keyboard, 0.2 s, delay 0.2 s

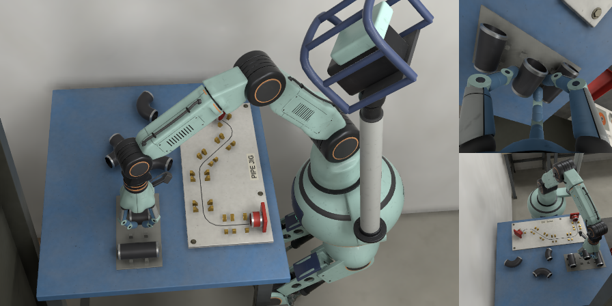R -177 1519 1053, 0 100 0, 11 0 -99, 35, tips 0 -39 147, 13 13 143, -13 13 144. Camera 2453, 3 76 65, 100 -4 0

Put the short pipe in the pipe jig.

> d32 r6 w2 x15 middle 0 -1 0
